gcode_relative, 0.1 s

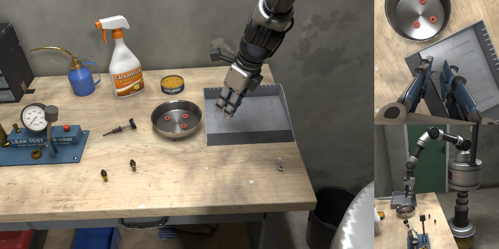R 595 234 83, 18 28 -94, 80 -60 -3, 24. Camera -144 309 657, 76 4 -65, 0 -100 -7

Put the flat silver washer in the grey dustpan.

G91 G1 X10.2 Y-11.9 Z-9.2 A0.1 B-1.0 C-1.6 S21.8
